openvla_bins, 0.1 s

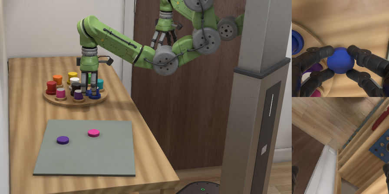R 83 -222 2256, -5 92 39, -60 28 -75, 126, tips 18 -74 147, 18 74 147, -18 74 147, -18 -74 147. L -219 -24 1893, -5 92 38, 0 38 -93, 17, tips 20 16 145, 18 -17 145, -18 -16 145, -18 17 145. Base. Camera 802, 5 -92 -39

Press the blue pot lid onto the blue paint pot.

128 128 128 128 128 128 255 128 128 128 128 128 128 128 128 128 128 128 128 130 121 144 128 131 129 5 128 128 128 128 128 128 128 128 128 128 128 128 128 128 128
